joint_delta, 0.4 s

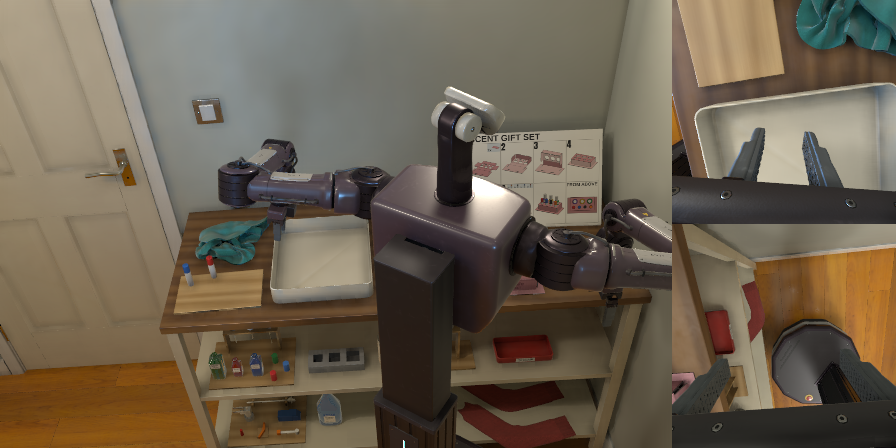R joints 80 67 -95 124 -79 -12 20, 359 -256 145, 0 0 -100, -81 -58 -1, 110. L joints 77 125 -97 107 -71 -8 6, 156 621 165, -6 15 -99, 92 40 1, 37. Torso joints 807. Base. Camera -945 -507 1440, 60 50 -63, 58 -81 -9

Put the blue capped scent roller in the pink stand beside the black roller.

R498499499498502498498500 L496512474337522531440500 T502 B500500500
